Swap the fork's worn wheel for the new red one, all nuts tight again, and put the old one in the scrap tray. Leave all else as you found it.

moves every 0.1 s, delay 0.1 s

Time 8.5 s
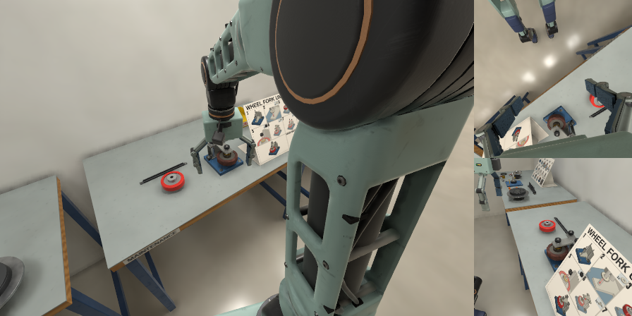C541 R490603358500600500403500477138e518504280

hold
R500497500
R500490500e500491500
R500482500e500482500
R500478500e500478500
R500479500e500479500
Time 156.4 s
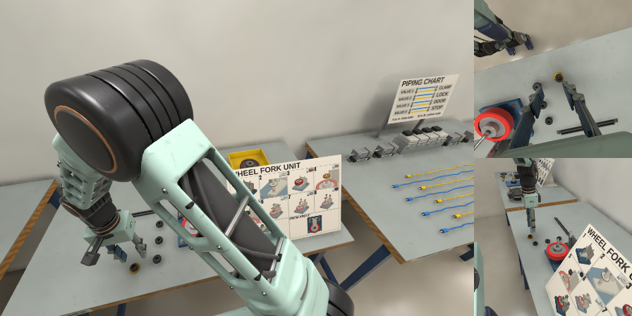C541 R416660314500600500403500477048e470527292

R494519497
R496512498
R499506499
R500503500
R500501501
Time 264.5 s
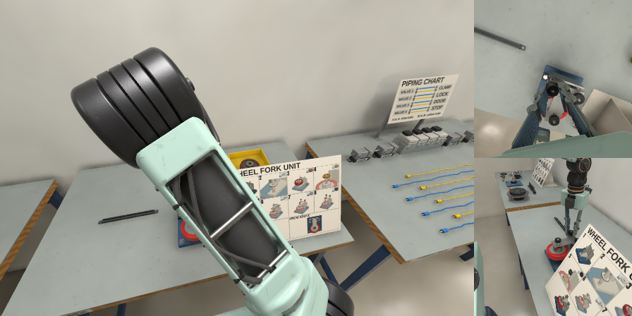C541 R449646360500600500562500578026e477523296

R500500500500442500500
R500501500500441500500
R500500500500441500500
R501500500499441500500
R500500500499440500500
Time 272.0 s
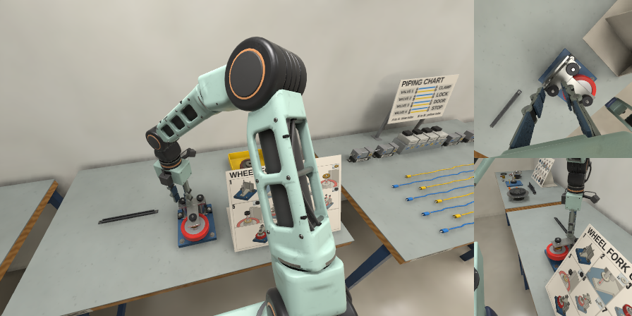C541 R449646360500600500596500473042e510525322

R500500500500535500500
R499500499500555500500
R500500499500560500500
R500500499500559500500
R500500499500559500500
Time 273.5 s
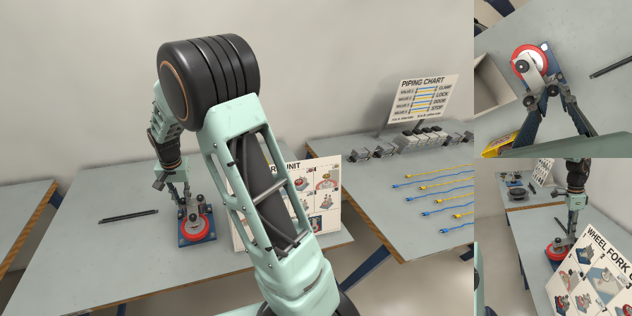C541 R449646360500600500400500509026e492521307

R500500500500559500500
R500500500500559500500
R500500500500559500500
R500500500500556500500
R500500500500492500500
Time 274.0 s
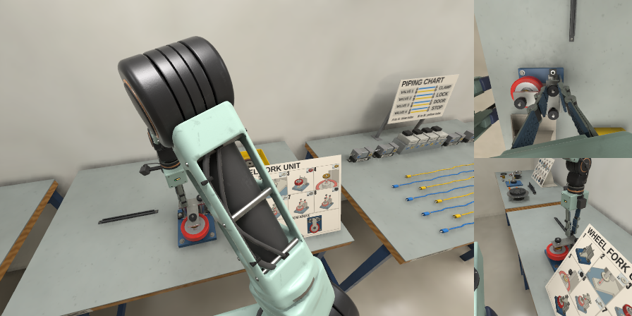C541 R449646360500600500472500596027e483522300

hold
R501500500500487500500
hold
hold
R501499500500518500500
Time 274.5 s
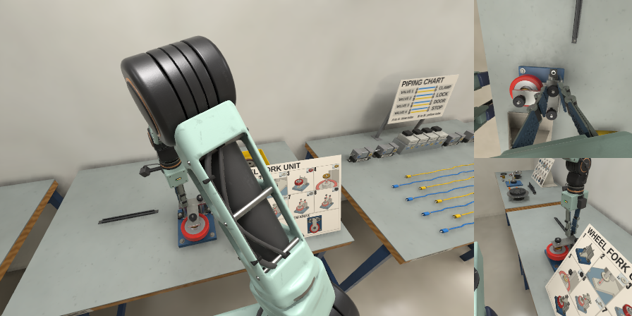C541 R449646360500600500447500585025e485521302

R501499499500535500500
R501499499500542500500
R501500499500543500500
R501500499500543500500
R500500499500539499500
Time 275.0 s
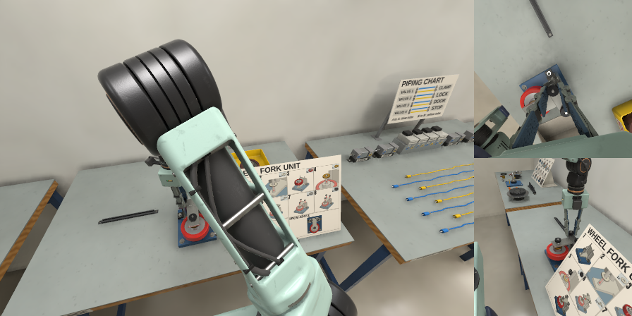C541 R450646360500600500509500600026e481522299

R500500499499526499500
hold
hold
R500500499500501500515
hold
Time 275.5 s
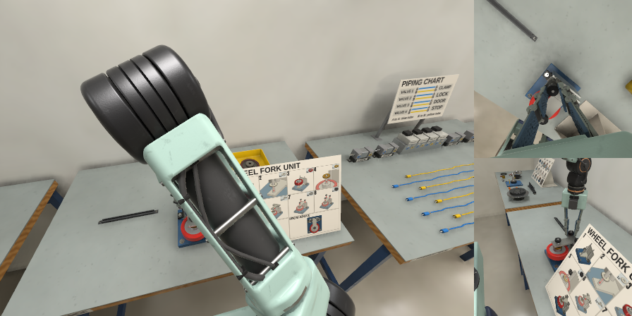C541 R450646360500600500537500593027e478523297

R500499500
hold
hold
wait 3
R500501500
hold
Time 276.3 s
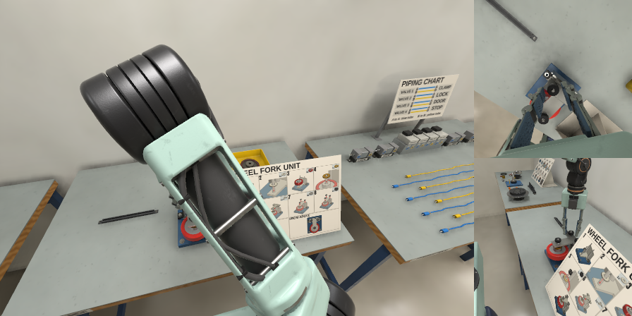C541 R450646360500600500538500592042e478523297

R500501500
hold
hold
R500491501
R500481500500499501538
R501470498501496501500
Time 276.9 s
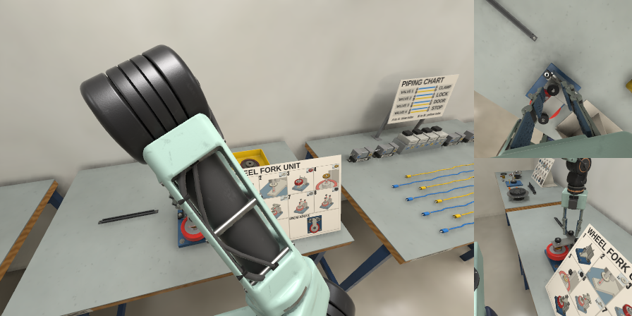C541 R450644360500600500538500593042e480521295

R504464495500492500500
R506463491500481500500
R508464490500471500500
R509471490500466499500
R508478492500465499500
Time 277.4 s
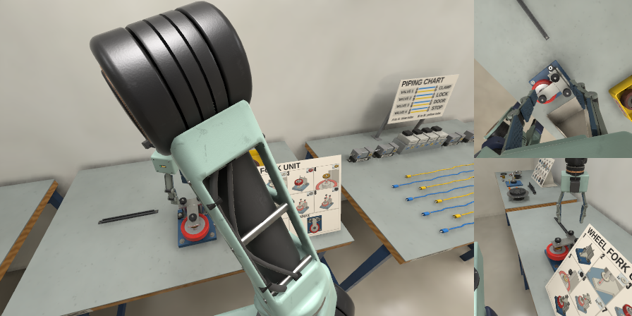C541 R452627357499600501511499599080e490514289

R505486494499473499500
R503491496499484500500
R501495498499493500500
hold
R500499500
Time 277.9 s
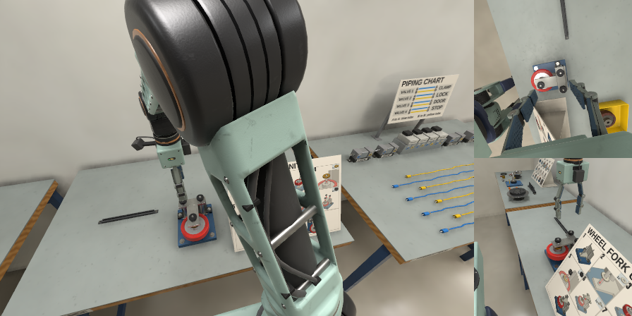C541 R455619354500600500469500595080e496510287

hold
hold
hold
hold
hold
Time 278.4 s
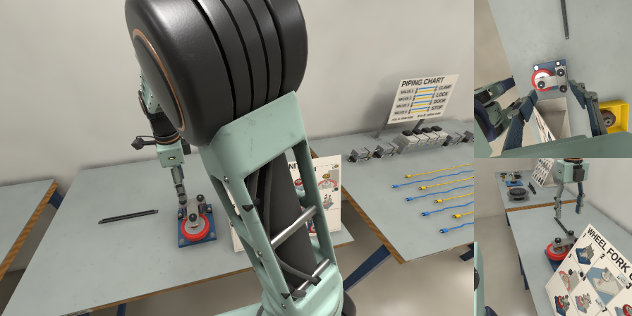C541 R455619354500600500470500595080e496510287

hold
hold
hold
hold
hold
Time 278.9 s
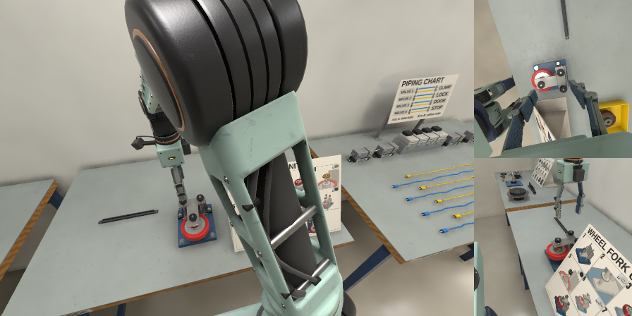C541 R455619354500600500470500595080e496510287

done
